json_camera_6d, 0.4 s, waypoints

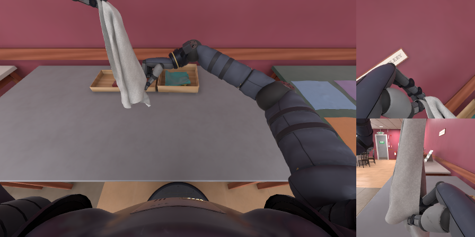R -129 -126 454, -47 85 24, -88 -45 -14, 0, tips 15 41 126, 25 50 125, 7 48 126, -10 43 56, -22 42 51. L -179 -272 264, 30 -11 95, -30 93 20, 0, tips 15 -35 125, 24 -48 125, 8 -49 127, -10 -43 56, -22 -41 51. Base. Head 0 54. Camera 507, 0 -58 -81
{"right": {"position": [-0.129, -0.126, 0.454], "rotation": [0.013, 0.275, -0.961, -0.882, -0.450, -0.141], "gripper": 0.000, "thumb": [0.015, 0.041, 0.126], "index": [0.025, 0.050, 0.125], "middle": [0.007, 0.048, 0.126], "ring": [-0.010, 0.043, 0.056], "little": [-0.022, 0.042, 0.051]}, "left": {"position": [-0.179, -0.272, 0.264], "rotation": [0.906, 0.345, -0.244, -0.302, 0.933, 0.198], "gripper": 0.000, "thumb": [0.015, -0.035, 0.125], "index": [0.024, -0.048, 0.125], "middle": [0.008, -0.049, 0.127], "ring": [-0.010, -0.043, 0.056], "little": [-0.022, -0.041, 0.051]}, "base": [0.000, 0.000, 0.000], "head": [0.001, 0.948]}

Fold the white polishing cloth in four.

{"right": {"position": [-0.127, -0.126, 0.455], "rotation": [0.013, 0.275, -0.961, -0.882, -0.450, -0.141], "gripper": 0.035, "thumb": [0.015, 0.023, 0.124], "index": [0.024, 0.071, 0.126], "middle": [0.006, 0.072, 0.125], "ring": [-0.010, 0.040, 0.065], "little": [-0.021, 0.039, 0.059]}, "left": {"position": [-0.179, -0.272, 0.264], "rotation": [0.906, 0.345, -0.244, -0.302, 0.933, 0.198], "gripper": 0.000, "thumb": [0.017, -0.056, 0.117], "index": [0.021, -0.040, 0.121], "middle": [0.006, -0.038, 0.121], "ring": [-0.011, -0.042, 0.056], "little": [-0.021, -0.041, 0.052]}, "base": [0.000, 0.000, 0.000], "head": [0.001, 0.948]}
